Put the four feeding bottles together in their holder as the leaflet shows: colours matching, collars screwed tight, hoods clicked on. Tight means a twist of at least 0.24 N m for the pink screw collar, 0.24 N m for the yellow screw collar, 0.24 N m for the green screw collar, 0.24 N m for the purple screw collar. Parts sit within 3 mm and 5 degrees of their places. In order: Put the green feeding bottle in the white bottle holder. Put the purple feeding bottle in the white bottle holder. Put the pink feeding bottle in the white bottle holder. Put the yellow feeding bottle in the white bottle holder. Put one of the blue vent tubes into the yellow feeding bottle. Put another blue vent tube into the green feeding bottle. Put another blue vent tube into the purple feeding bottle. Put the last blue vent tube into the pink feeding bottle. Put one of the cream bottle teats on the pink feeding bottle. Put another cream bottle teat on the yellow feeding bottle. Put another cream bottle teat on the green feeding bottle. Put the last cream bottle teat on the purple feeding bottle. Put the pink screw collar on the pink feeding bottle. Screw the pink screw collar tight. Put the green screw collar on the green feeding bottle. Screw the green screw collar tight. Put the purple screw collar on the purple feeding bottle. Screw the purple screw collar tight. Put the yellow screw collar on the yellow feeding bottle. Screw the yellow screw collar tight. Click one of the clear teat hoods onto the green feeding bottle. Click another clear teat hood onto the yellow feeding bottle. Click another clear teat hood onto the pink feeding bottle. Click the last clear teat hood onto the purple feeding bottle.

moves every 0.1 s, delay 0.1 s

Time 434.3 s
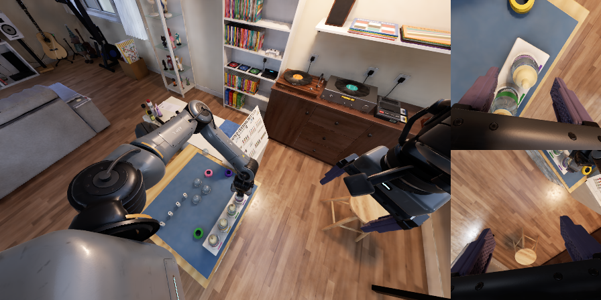C554 R569578274499600500458500591094e539498197 L527703326504598518597500477076e478589352

L499481502
L496478505500498500500
L491480508500496500500
L483488515499493500500
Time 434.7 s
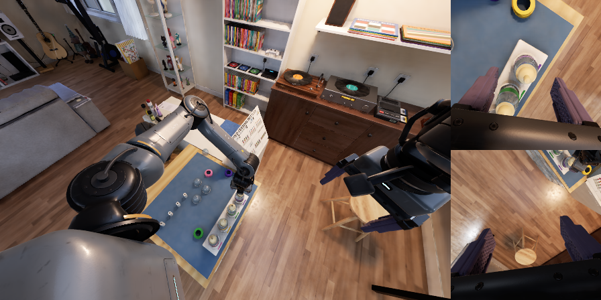C554 R569578274499600500458500591094e539498197 L526695328504598518598500479076e475586354

L477497521498489500500
L471507525497485501500
L468513526497483500500
L469515526497483500500
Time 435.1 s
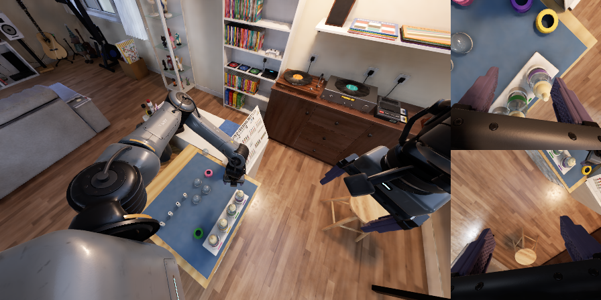C554 R569578274499600500458500591094e539498197 L515695337500599515600500498076e463583357

L471516525497482500500e476497502
L473517524497482500500
L473518523497482499500
L473519522498481499500
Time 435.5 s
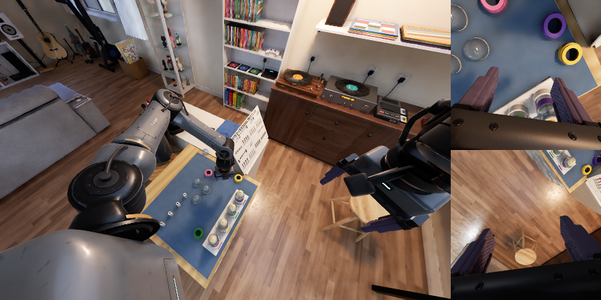C554 R569578274499600500458500591094e539498197 L501702348497599510597500525076e451583357

L474519522498482499500
L475520521497482499500
L474521522497482498500
L474522523498483498500
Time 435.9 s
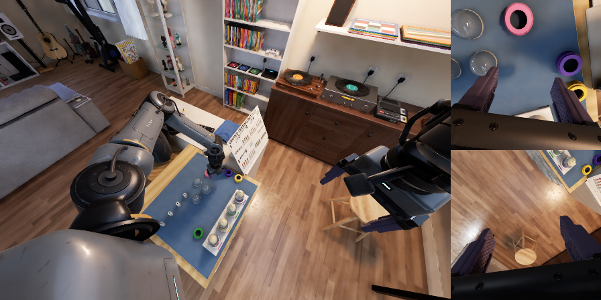C554 R569578274499600500458500591094e539498197 L489711358496600505586500552076e444584357

L474522523498484499500
L478520519498486498500
L482518515499490498500
L486515511500494499500
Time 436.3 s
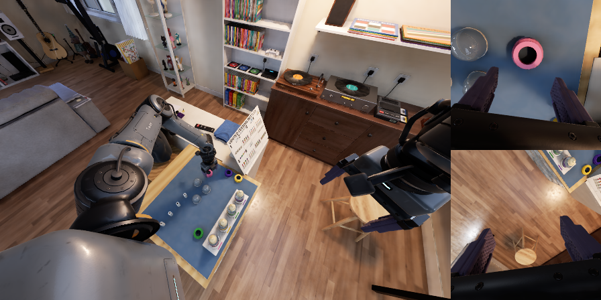C554 R569578274499600500458500591094e539498197 L479721367498600502571500570076e441587356

L492512507500497500500
L495509504
L497506502
L498503502
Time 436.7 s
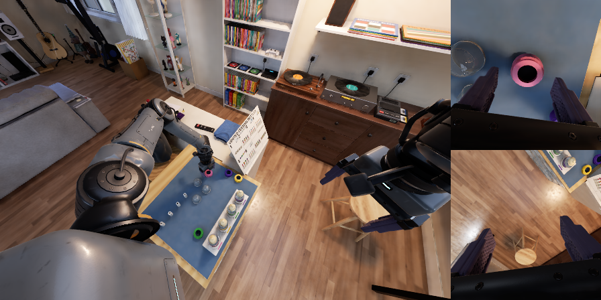C554 R569578274499600500458500591094e539498197 L475726370498600501569500573076e441590355

hold
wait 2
L501502500
L501504500500499500500
L501506499
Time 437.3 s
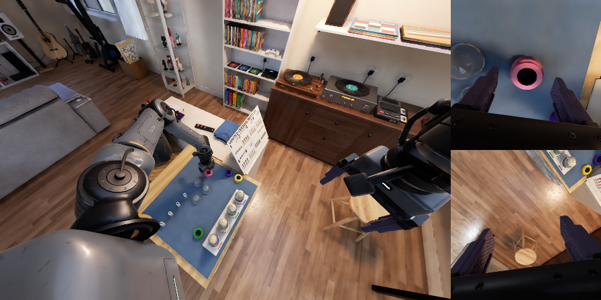C554 R569578274499600500458500591094e539498197 L475726371498600501569500573076e442591355

L500506500
L500506500
L500506500e507503500
L501506500
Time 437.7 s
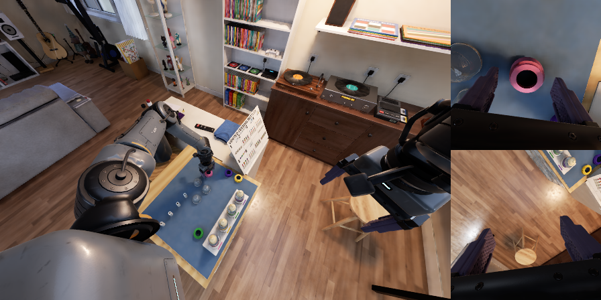C554 R569578274499600500458500591094e539498197 L475729370498600501568500573076e444593355

L502505501
L499505501
L499506500
L500506500
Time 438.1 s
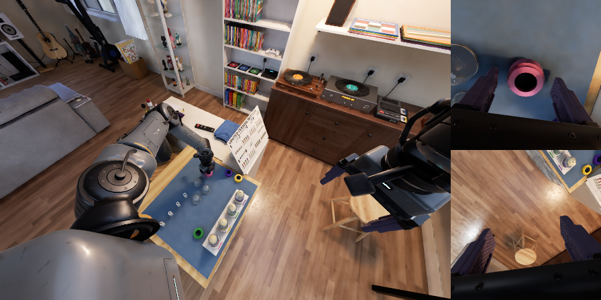C554 R569578274499600500458500591094e539497197 L475731371498600501568500573076e446594354

L501505500
L500505501
L500505500
hold
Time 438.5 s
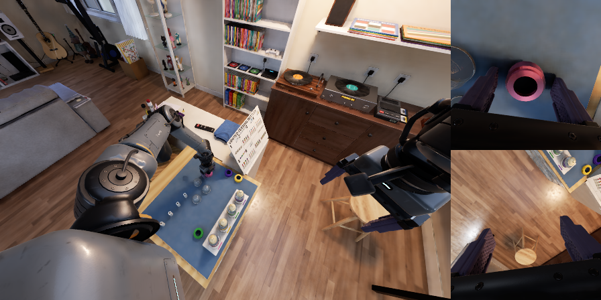C554 R569578274499600500458500591094e539498197 L475734371498600501568500573076e448597354

hold
hold
L499500500500500500467
hold
L500500500
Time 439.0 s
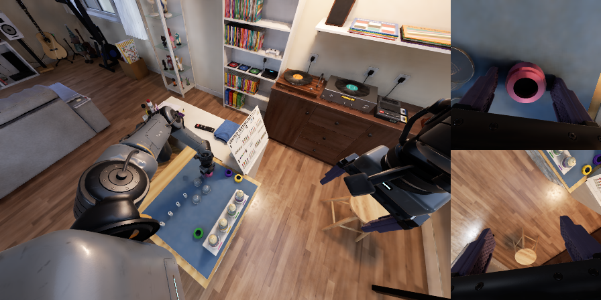C554 R569578274499600500458500591094e539498197 L475735371498600501568500573076e448597354

hold
hold
hold
L500498500
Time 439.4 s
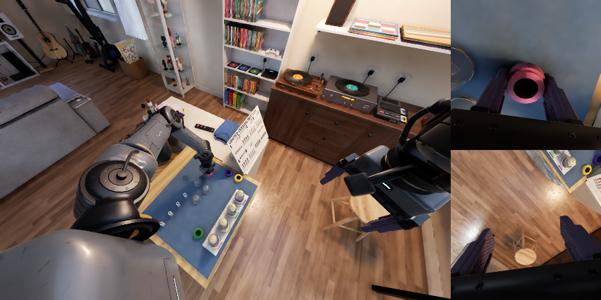C554 R569578274499600500458500591094e539498197 L475735371498600501568500573051e448597354

L500491500
L500484500
L501480495
L502478487
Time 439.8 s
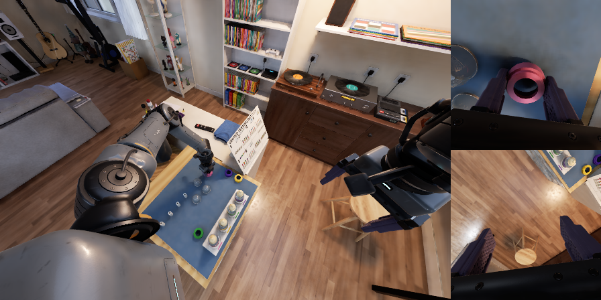C554 R569578274499600500458500591094e539498197 L475731371498600502568500573051e445594354

L503477476499500499500
L505477467
L506476460499500499500
L507476456498500499500
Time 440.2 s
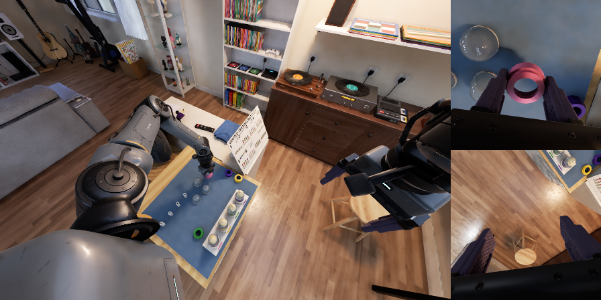C554 R569578274499600500458500591094e539498197 L477719358499600501568500573051e436585356

L505477454498500499500
L506479453498500498500
L506482453498500498500
L507484452498500498500e503498501
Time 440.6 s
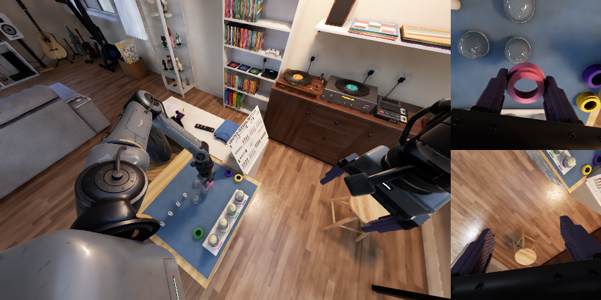C554 R569578274499600500458500591094e539498197 L480710341502600499568500573051e432582355

L507483451498500498500
L508482451498500498500
L507483451498501499500
L507485452498501499500
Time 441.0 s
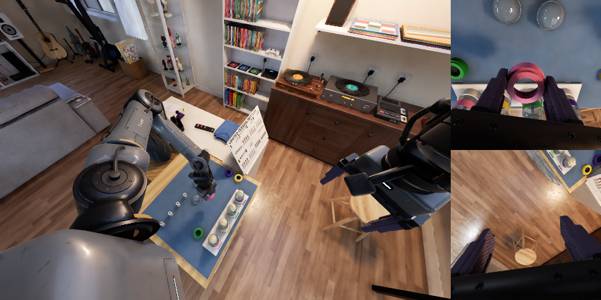C554 R569578274499600500458500591094e539497197 L483702319505600496568499573051e434582356

L506487452498500498500
L507488451498500498500
L508489450498500499500
L508490450498500499500e542522495
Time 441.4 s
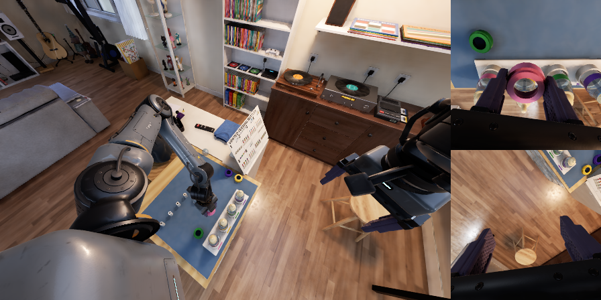C554 R569578274499600499458500591094e539497197 L487695295508599493568500573051e446591355

L507492453498500499500
L506495458499500499500
L504501466
L502507475
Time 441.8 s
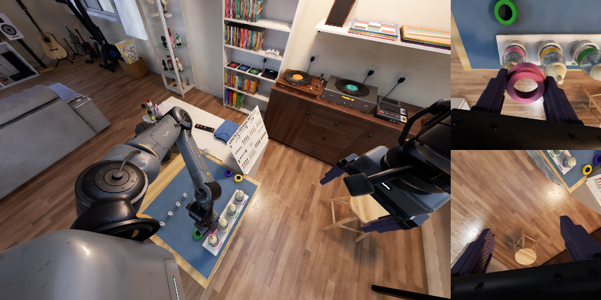C554 R569578274499600499458500591094e539498197 L489693277509599491568500573051e460599352

L501515487
L500520496
L499519500
L500515500e496504499
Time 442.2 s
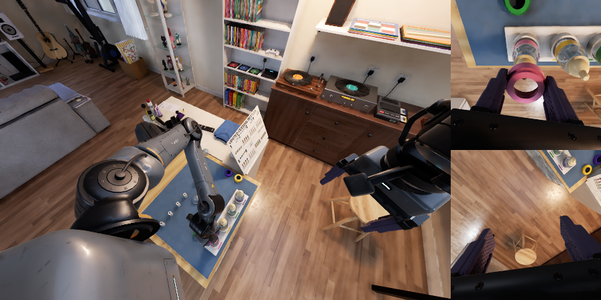C554 R569578274499600500458500591094e539498197 L490700270509599492568500573051e466607348

L501511500e499502500
L500507500e500501500
L500504501
hold
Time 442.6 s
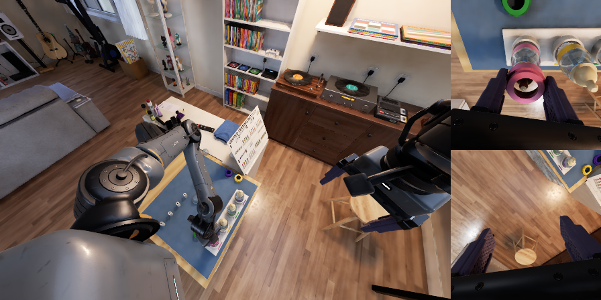C554 R569578274499600500458500591094e539498197 L490704270509599491568500573051e466608347

L500500500
hold
hold
L499502499
L499504498499500499500
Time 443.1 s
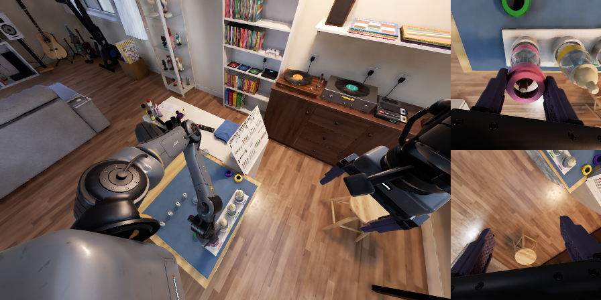C554 R569578274499600500458500591094e539498197 L490704270509599491568500573051e466608347

L499505499
L499505501
L500505500
L499505500
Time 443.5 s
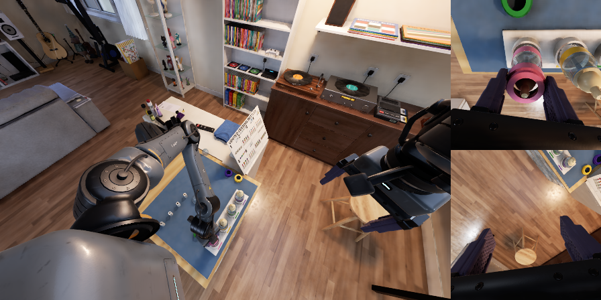C554 R569578274499600500458500591094e539498197 L490707270510599491568500573051e464609347

L500504500
L500503500
L500502499501500501500
L501502499
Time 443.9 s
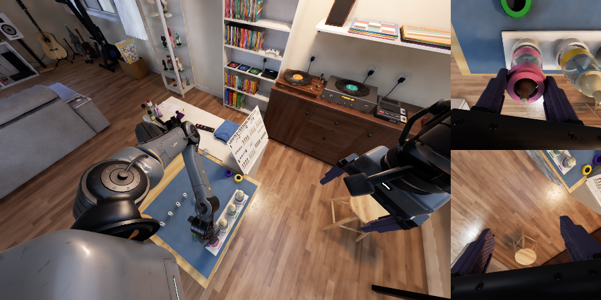C554 R569578274499600500458500591094e539498197 L489708269510599491568500573051e464609347

L501502499502500502500
L500501500503500504500
L501501499504500504500
L501502500505500504500
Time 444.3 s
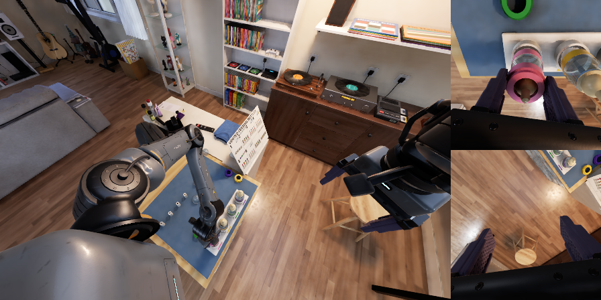C554 R569578274499600500458500591094e539498197 L490709269505600495568500573051e470612344

L500502500505500505500
L499502501505500505500
L499503501
L499504501501500501500
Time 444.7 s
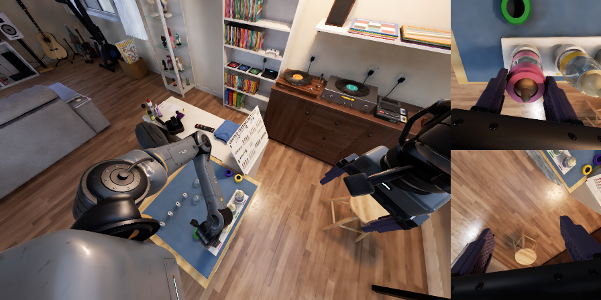C554 R569578274499600499458500591094e539498197 L490710269499600501568500573051e476615340

L499505501
L500505500
L500500500
hold
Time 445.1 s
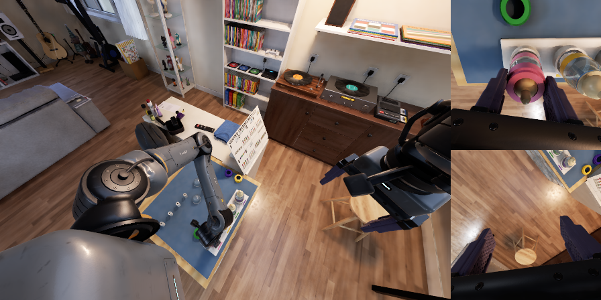C554 R569578274499600500458500591094e539498197 L490711269499600501568500573051e476616339

hold
hold
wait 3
L500501500500505500500
L500502500500514500500
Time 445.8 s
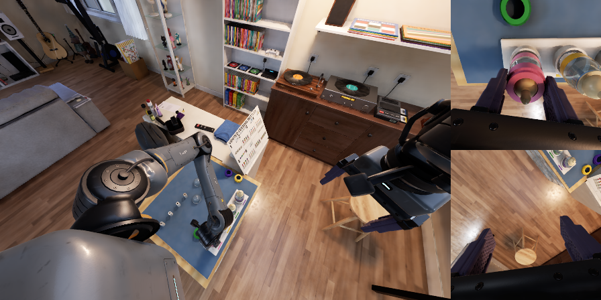C554 R569578274499600500458500591094e539498197 L490710269499600501569500572051e477616339

L500503500500526500500
L500503500500538500500
L500503500500545500500
L500503500500546500500
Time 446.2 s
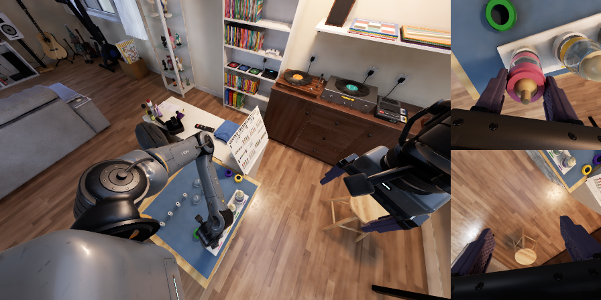C554 R569578274499600500458500591094e539498197 L490711269499600502590500543051e479614339

L500503500500547500500
L499503500500547500500
L499502500500547500500
L499503500500547500500
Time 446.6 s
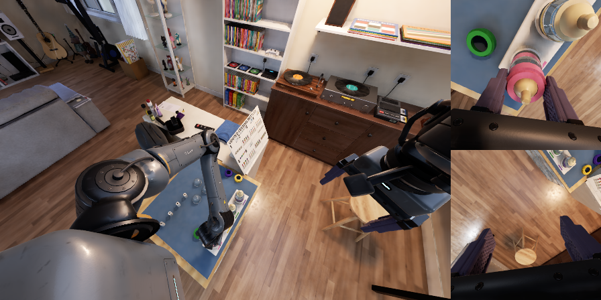C554 R569578274499600500458500591094e539498197 L491711268501600502596500474051e485611339

L499503500500546500500
L499503500501546500500
L499503500501547500500
L499503501500547500500
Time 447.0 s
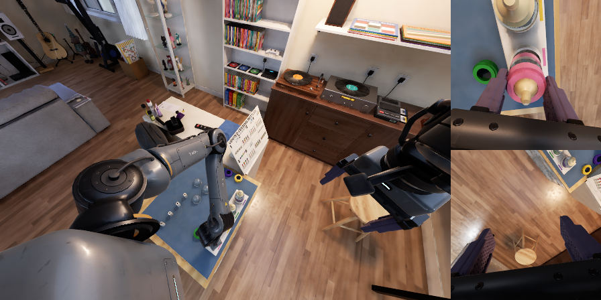C554 R569578274499600500458500591094e539498197 L491711267502600501549500413051e494606336

L499503501500547500500
L499503500501547500500
L500503500501547500500
L500503501500547500500
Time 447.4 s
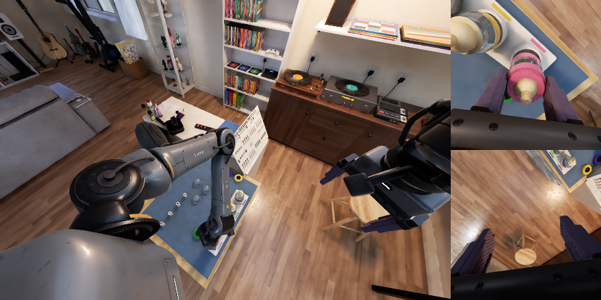C554 R569578274499600500458500591094e539498197 L490711267503600500488500401051e500603334

L499503501500547500500
L499503501501546500500
L499503501501547500500
L500503501501547500500
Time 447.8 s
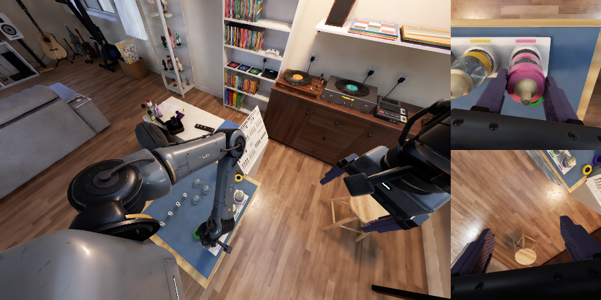C554 R569578274499600499458500591094e539498197 L489711267502600498426500432051e509598329

L500503501501547500500
L500503501501547500500
L500503501500546500500
L500503501500541500500
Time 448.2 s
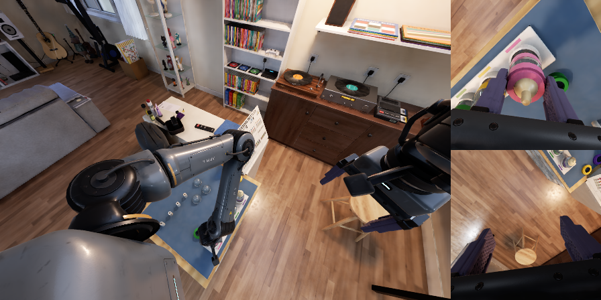C554 R569578274499600500458500591094e539498197 L489711267500600498400500506051e514595325

L500503501501533500500
L500503501501521500500
L500503501500509500500
hold
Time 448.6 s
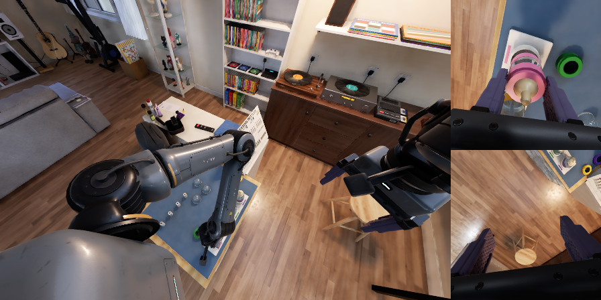C554 R569578274499600500458500591094e539498197 L488711268499600498410500544051e514595325

hold
L500500500
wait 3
L500500500500500500514
L500500500500500500512
hold
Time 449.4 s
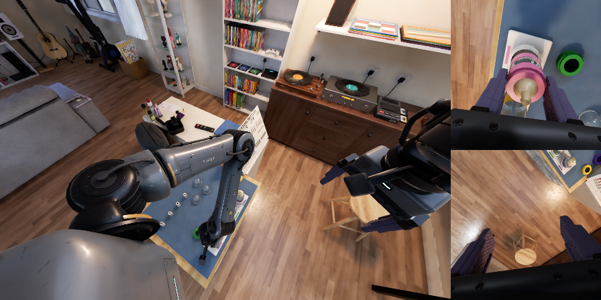C554 R569578274499600500458500591094e539498197 L489711268499600498411500546051e514595325

hold
hold
hold
L500500500500498500500
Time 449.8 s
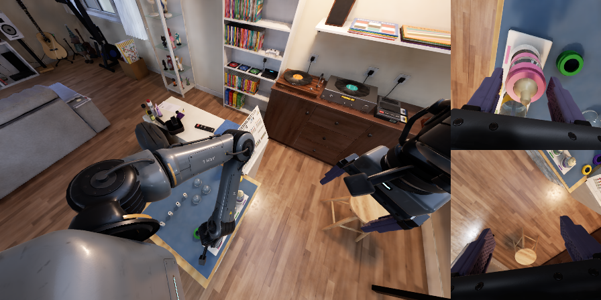C554 R569578274499600500458500591094e539498197 L489711268499600498411500546063e514595325

L500501499500485500500e478514517
L500501499500470500500e453529532
L498501500500457500500e434539534
L500500501500448500500e437536524
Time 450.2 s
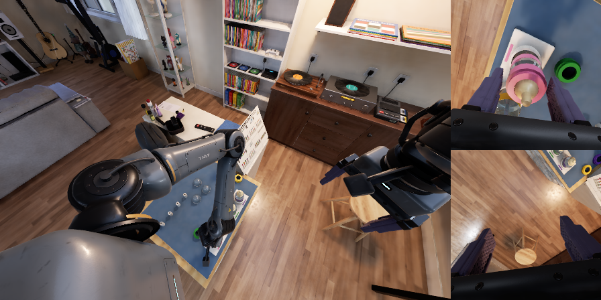C554 R568578274499600500458500591094e539498197 L489711267500600498401500516063e496606336

L500500502501445500500
L501500500501444499500
L501500499500444499500
L500499500500444500500
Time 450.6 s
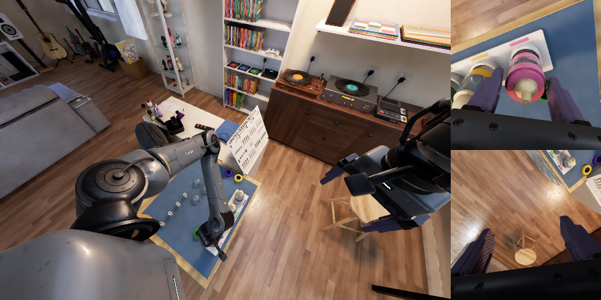C554 R569578274499600500458500591094e539497197 L489711267501600499417500445063e484613338

L500499500500444500500
L500500499500444500500
L500500500500444500500
L501500500500444500500
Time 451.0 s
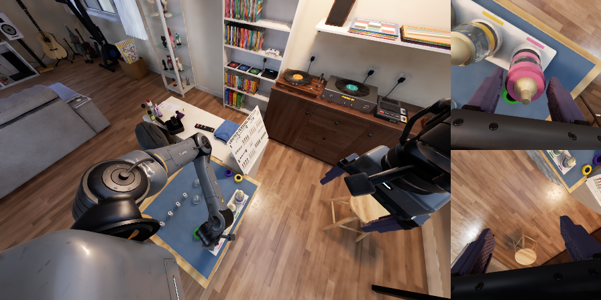C554 R569578274499600500458500591094e539497197 L490711267502600500488500401063e475617339

L500501500500445500500
L500501500500445500500
L500500500500444500500e490505498
L500500500500444500500
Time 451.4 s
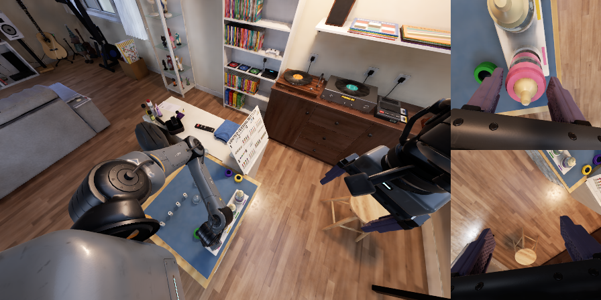C554 R569578274499600500458500591094e539497197 L491711268501600501575500434063e466622338

L501500500501444500500
L499501500501444500500e488507495
L500500499500445500500
L500500500500444500500
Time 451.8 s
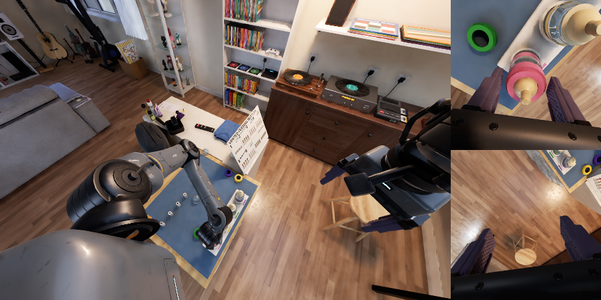C554 R569578274499600500458500591094e539497197 L491711268500600502600500503063e462624336

L500500500500444500500
L499500500500444500500
L500500500500444500500e487507495
L500500500500446500500
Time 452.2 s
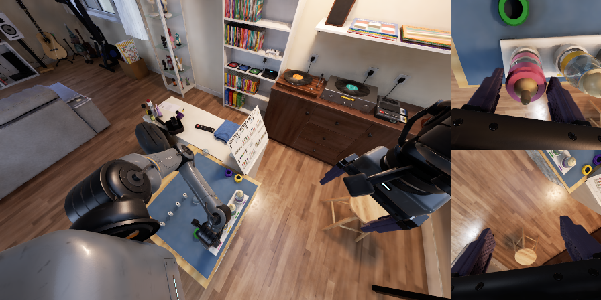C554 R569578274499600500458500591094e539498197 L490711269498600501563500578063e455628334

L500500500500454500500
L499500499500464500500
L500500499500480500500
L500500500500493500500
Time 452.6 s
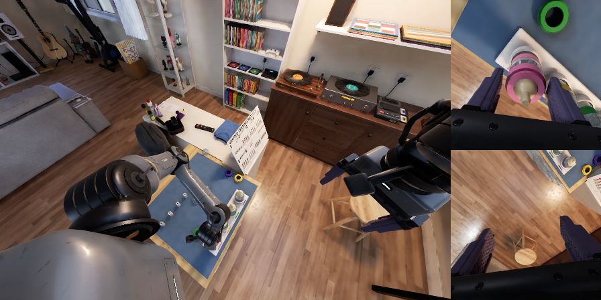C554 R569578274499600500458500591094e539498197 L489711269498600500497500600063e450630331

hold
hold
L500500500500501500479
hold
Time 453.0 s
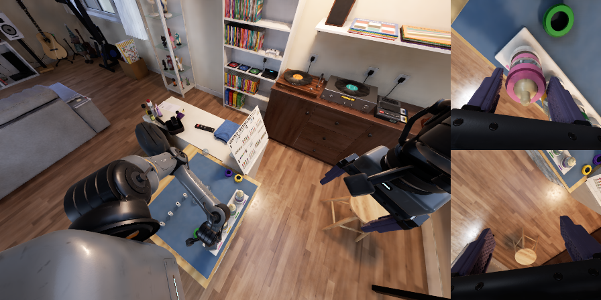C554 R569578274499600500458500591094e539498197 L489711269498600499491500600063e449631331

hold
hold
hold
hold
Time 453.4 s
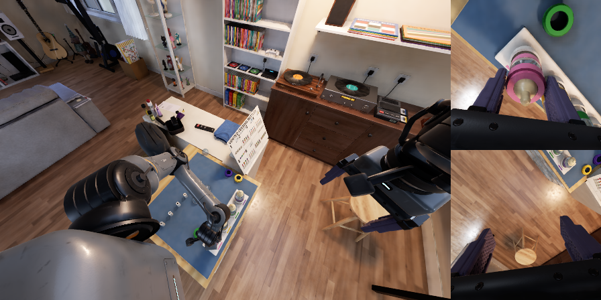C554 R569578274499600500458500591094e539498197 L489711269498600499491500600052e450631331

L501501500
L501503500
L500504500
hold
L500503500500501499500
L500503500500511500500
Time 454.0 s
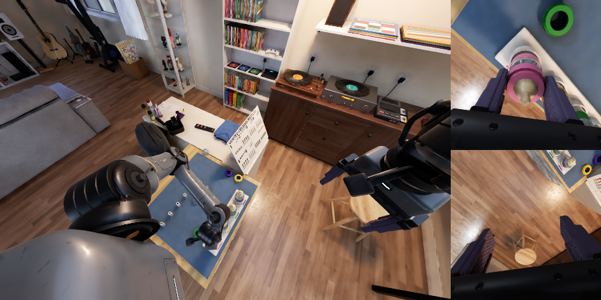C554 R569578274499600500458500591094e539498197 L489711269498600499491501600052e449631331

L500503500501524500500
L500502499501535500500
L500503500500543500500
L500503500500546500500
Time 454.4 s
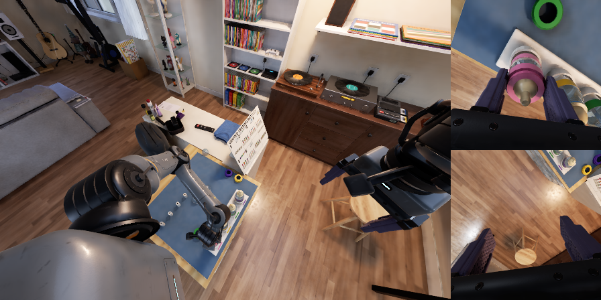C554 R569578274499600500458500591094e539498197 L489711269498600501524500597052e452630332

L500502499500546500500
L500503499500546500500
L500503499500546500500
L500503499500546500500
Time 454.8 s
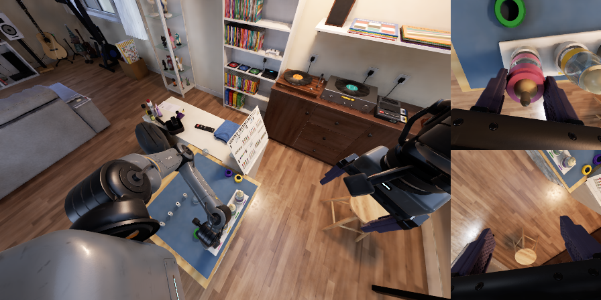C554 R569578274499600500458500591094e539498197 L490711269499600502581500559052e457627334

L500502499500547500500
L499503499500547500500
L499503499500546500500
L499503499500546500500
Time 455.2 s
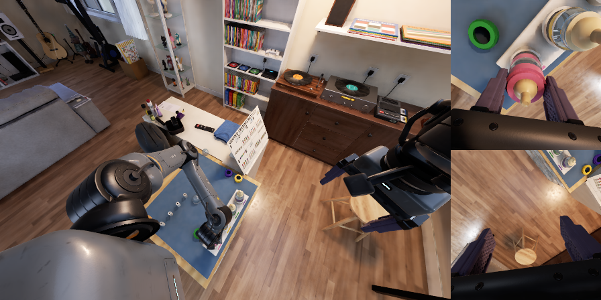C554 R569578274499600500458500591094e539498197 L491711269500600502599500484052e463624336

L499503499500546500500
L499503499500546500500
L499503499500546501500
L499503499500546501500
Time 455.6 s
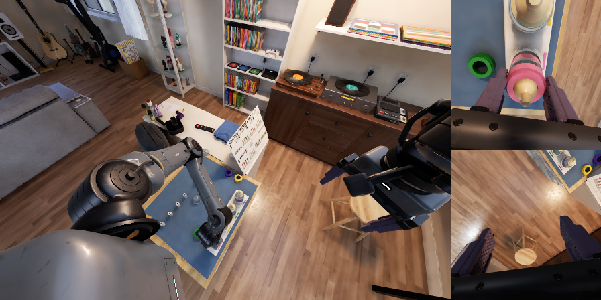C554 R569578274499600500458500591094e539498197 L491711268502600502571500430052e467622337

L498503499500547500500
L498503500500547500500
L498503500500546501500
L498503500500546501500
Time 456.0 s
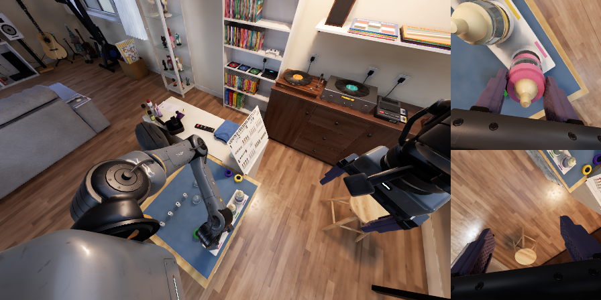C554 R569578274499600500458500591094e539498197 L491711267503600501509500400052e472619338

L498503500500546501500
L498504500500546501500
L498504500500546500500
L498503501500546500500
